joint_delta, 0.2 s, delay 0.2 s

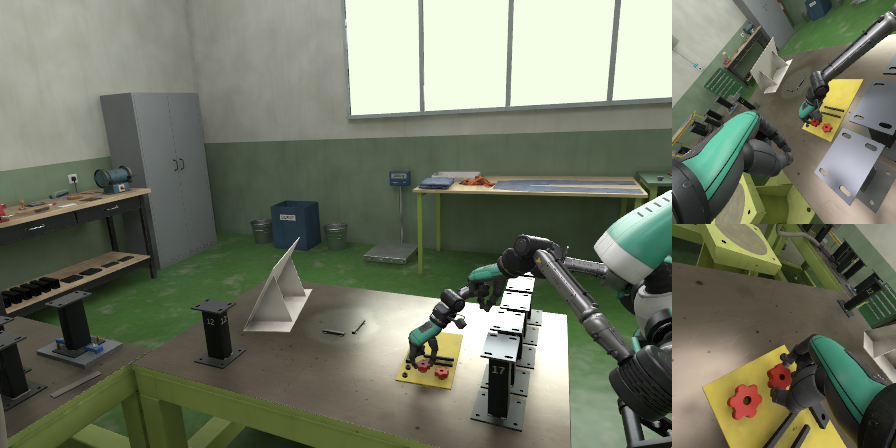R joints 126 1 -127 54 117 -34 12, 730 64 45, 0 0 -100, 82 58 0, 19, tips 15 23 124, 15 69 125, 6 44 66, -10 41 59, -21 40 53. L joints 149 68 -89 113 100 -76 23, 530 201 334, 11 -3 -99, -88 45 -11, 0, tips 15 -40 124, 17 -54 125, 6 -45 65, -10 -42 58, -22 -41 52. Torso joints 79. Base. Camera 391 1288 836, 43 -87 -25, -90 -43 -6

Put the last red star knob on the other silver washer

R511702652671437488458485t500507499i501495499m500500501r499502499l500501499 L347434516416588627137533t501527500i498474500m500501509r500501507l501502507 B500500500
